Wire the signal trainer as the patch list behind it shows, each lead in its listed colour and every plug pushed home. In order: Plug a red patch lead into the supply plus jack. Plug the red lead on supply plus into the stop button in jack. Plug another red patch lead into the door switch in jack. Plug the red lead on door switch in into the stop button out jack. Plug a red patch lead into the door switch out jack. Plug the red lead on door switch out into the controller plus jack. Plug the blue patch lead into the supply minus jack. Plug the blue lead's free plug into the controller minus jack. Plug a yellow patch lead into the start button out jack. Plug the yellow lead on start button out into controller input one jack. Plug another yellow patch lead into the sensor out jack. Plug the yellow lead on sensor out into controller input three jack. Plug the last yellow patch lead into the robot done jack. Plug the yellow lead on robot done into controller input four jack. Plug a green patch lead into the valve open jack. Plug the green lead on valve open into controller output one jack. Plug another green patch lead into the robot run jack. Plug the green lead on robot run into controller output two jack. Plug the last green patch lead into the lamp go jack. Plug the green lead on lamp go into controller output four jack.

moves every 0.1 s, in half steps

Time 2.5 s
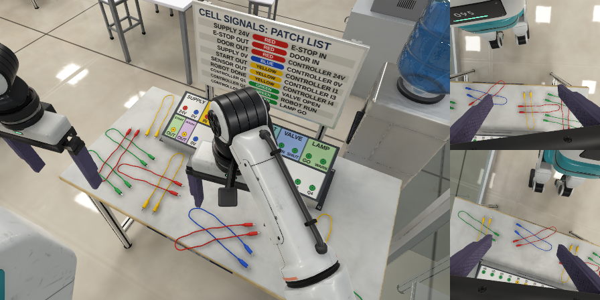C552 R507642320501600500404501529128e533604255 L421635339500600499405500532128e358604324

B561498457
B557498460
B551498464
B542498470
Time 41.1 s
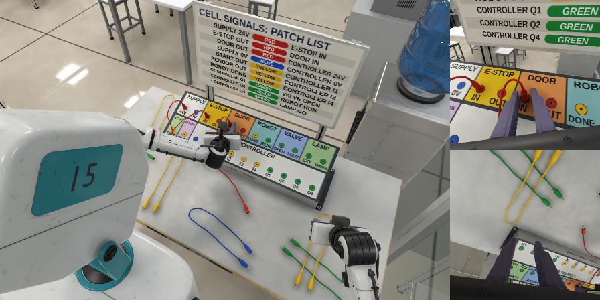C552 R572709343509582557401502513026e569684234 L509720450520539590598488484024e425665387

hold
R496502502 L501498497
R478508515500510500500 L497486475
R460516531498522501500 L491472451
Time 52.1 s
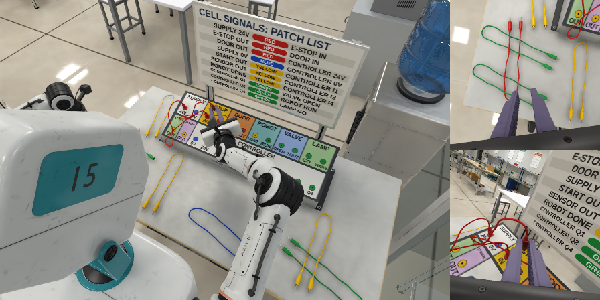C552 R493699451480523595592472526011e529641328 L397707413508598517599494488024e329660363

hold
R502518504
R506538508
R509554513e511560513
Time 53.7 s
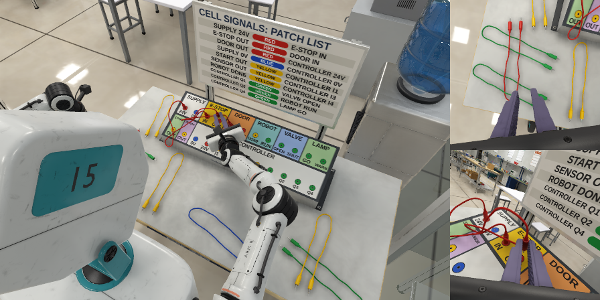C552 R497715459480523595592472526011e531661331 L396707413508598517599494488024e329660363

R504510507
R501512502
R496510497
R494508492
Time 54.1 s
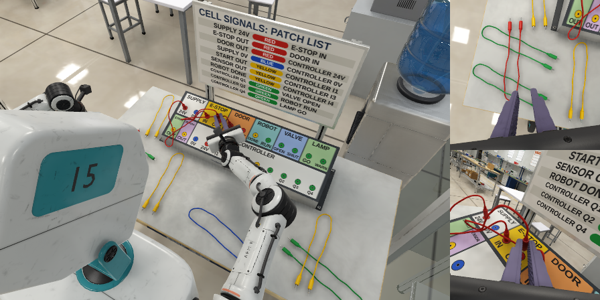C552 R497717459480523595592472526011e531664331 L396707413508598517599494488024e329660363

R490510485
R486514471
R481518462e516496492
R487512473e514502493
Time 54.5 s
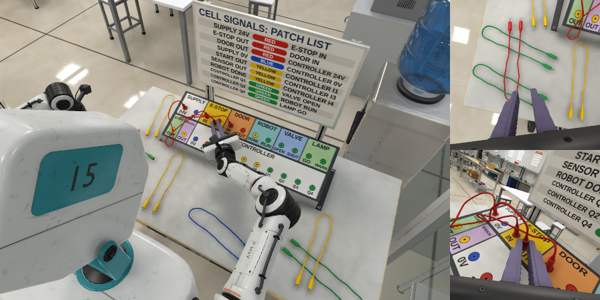C552 R493720452480523595592472526011e533663330 L396707413508598517599494488024e329660363

R499502494e509506496
R512492519
R520484537
R516488528
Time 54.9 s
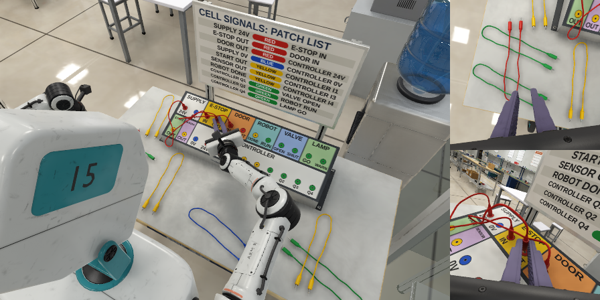C552 R496718457480523595592472526011e533665330 L396707413508598517599494488024e329660363

hold
R500498500
hold
hold
hold
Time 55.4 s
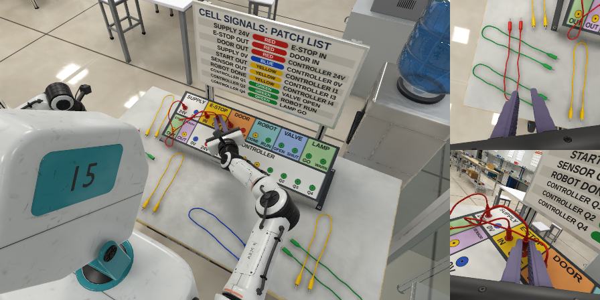C552 R496718457480523595592472526011e533665330 L396707413508598517599494488024e329660363

R497502499493504495500
R496504502487506491500e459442516
R499506503488504495500
R504508503
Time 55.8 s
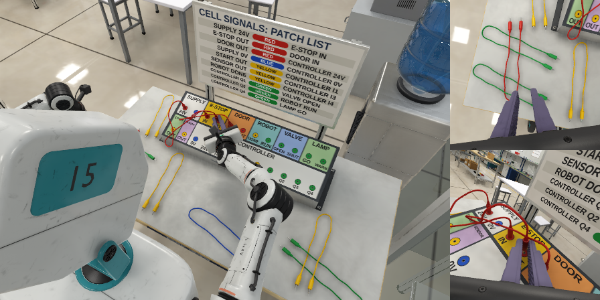C552 R496718457483530594592470526011e528658332 L396707413508598517599494488024e329660363

R504512504
R503516505e488512508
R503516505e489506505
R503516505497502499500e495508503
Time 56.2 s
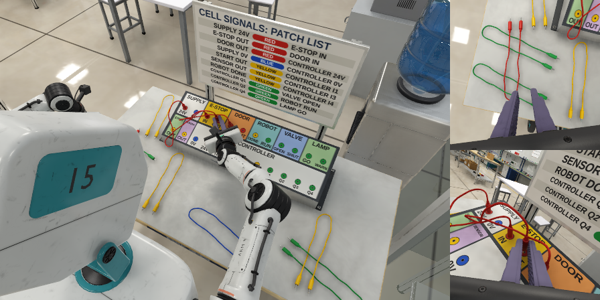C552 R496719458483528594592470525011e527659333 L396707413508598517599494488024e329660363

Re495506503
R504518503
hold
hold
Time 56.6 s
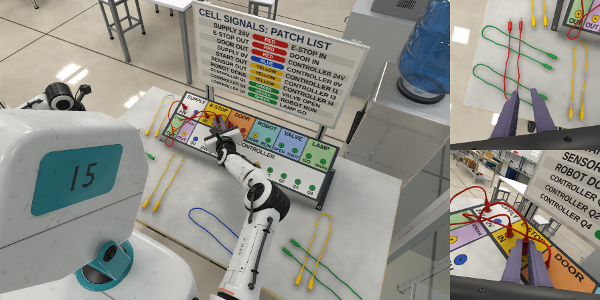C552 R496720459484529594592470525011e526660333 L396707413508598517599494488024e329660363

R503518505
R504528512
R506542517
R509554518
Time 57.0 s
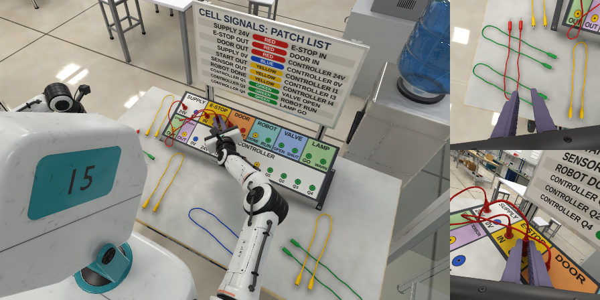C552 R496720460483526595592469525011e526665333 L396707412508598517599494488024e329660363

R512556514
R512554510
R509538505
R505522497
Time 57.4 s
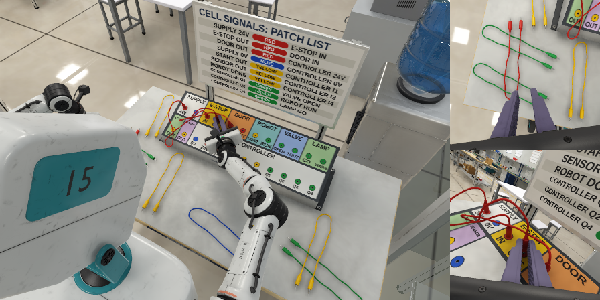C552 R496720460483525595592469524011e527667333 L396707412508598517599494488024e329660363

R505518497
hold
hold
hold
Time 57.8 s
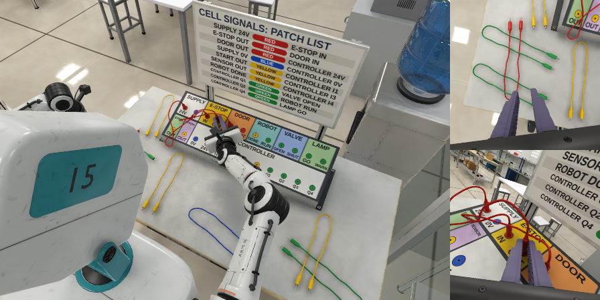C552 R496720460484528595592470525011e527663333 L396707413508598517599494488024e329660363

R504512500505498502500
R503504496517494507500
R503504496518494509500
R504504498516496505500
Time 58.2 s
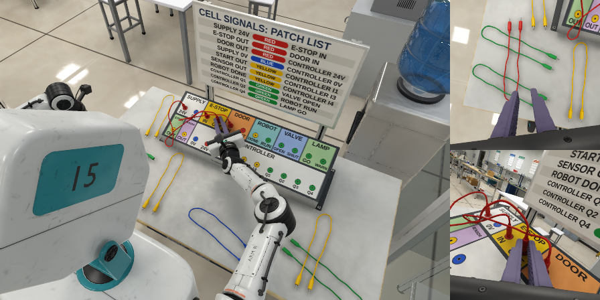C552 R496720459478515596592472526011e532674330 L397707413508598517599494488024e329660363

R504508500511498504500
R505510502505500502500
R504512503
R504512504
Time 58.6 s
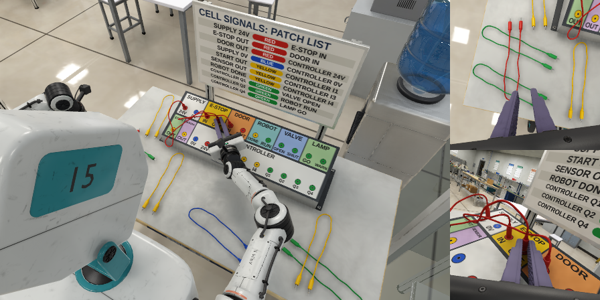C552 R497721459477510597593472525011e533679329 L396707413508598517599494488024e329660363

R504512504
hold
hold
R504500503517496507514
R501490502533490513508
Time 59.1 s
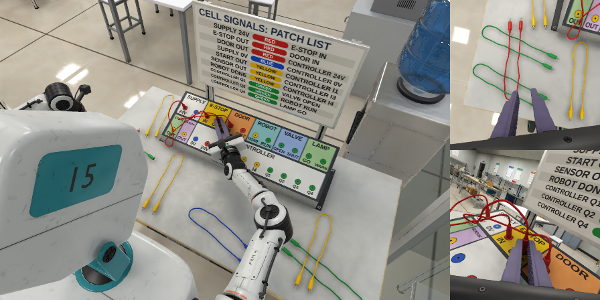C552 R497721459475504597593472525011e532683328 L396707413508598517599494488024e329660363

R497488499524492508500
R496490502505500502500
R502504508484508495500e510476502
R504508513470512488500e519462502
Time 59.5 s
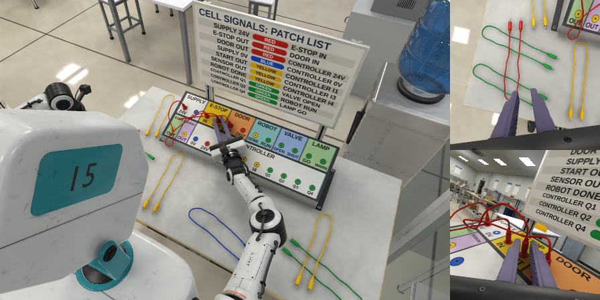C552 R496719460474499597593473525019e530685328 L396707413508598517599494488024e329660363

R499504507475508490500e517472498
hold
R498502501497500499500
hold
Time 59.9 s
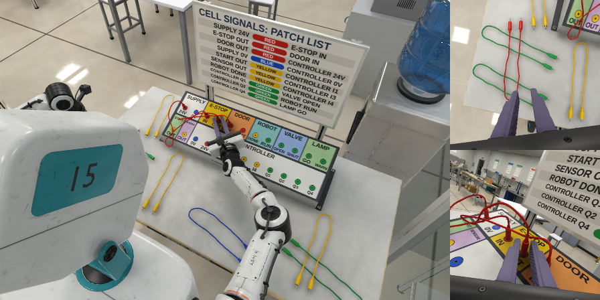C552 R496720460478511597593472525019e532682328 L396707413508598517599494488024e329660363

R500500500500500500481
hold
hold
hold
hold
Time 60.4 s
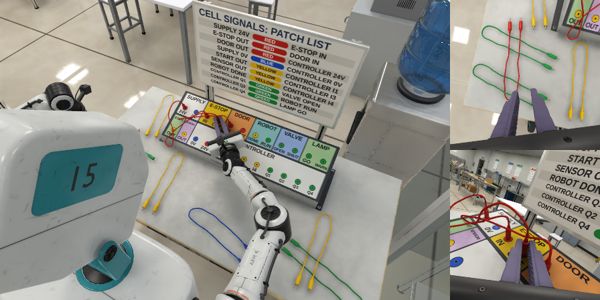C552 R496720460477511597593472525011e532682328 L396707413508598517599494488024e329660363

hold
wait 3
R504510503
R507520505
R512536514
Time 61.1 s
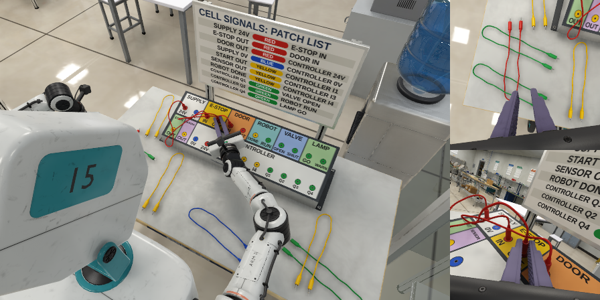C552 R496720460477509597593472525011e531684328 L396707413508598517599494488024e329660363

R512552521
R512548519
R513548518
hold
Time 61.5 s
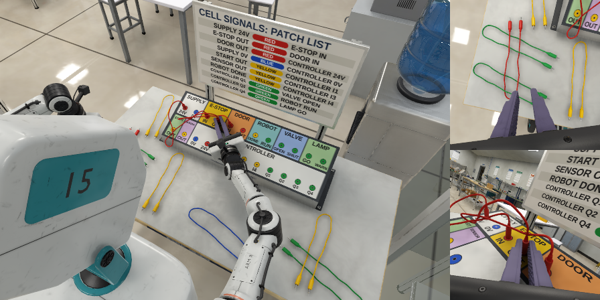C552 R496721461476506597593472525011e528687329 L396707412508598518599494488024e329660363

hold
R511528508
R507506501e524482495
R504500498
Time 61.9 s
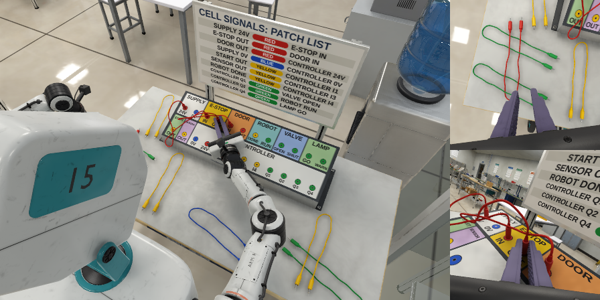C552 R496721461477509597593472525011e531686328 L396708413508598517599494489024e329660363

R504500498
hold
hold
R505500497499500498515
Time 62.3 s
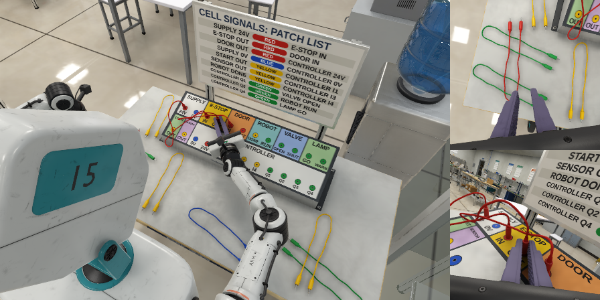C552 R496721461477510597593472525011e531685328 L396708413508598517599494488024e329660363

R505500497499500498512
hold
hold
R501500497
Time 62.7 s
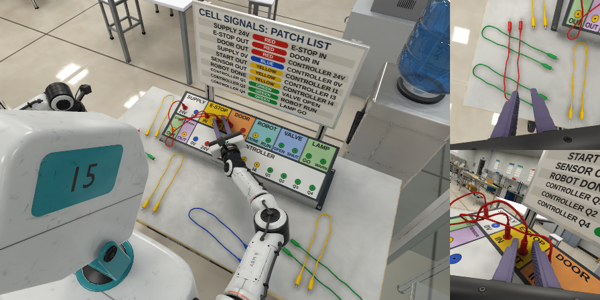C552 R497721461477511597593472525023e532684328 L397707413508598517599494488024e329660363

R504494480 L498506519501490497500
R507488452 L500510540502476495500
R515484426 L502512544505462491500
R520486410e576458456 L501512538505450488500
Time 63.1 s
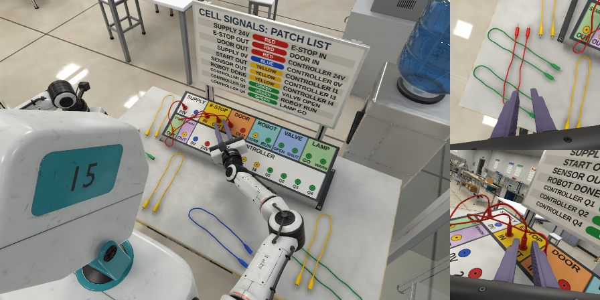C552 R499719451478511597593471525023e542679323 L397709420509598520599490505024e330659364

R537486404500502500500e577458444 L500512531506446486500
R559486406e577470431 L501512529505446484500
R572488411498504501500e572474424 L502512526505446484500
R576490415497506499500e565476419 L502512526505446484500
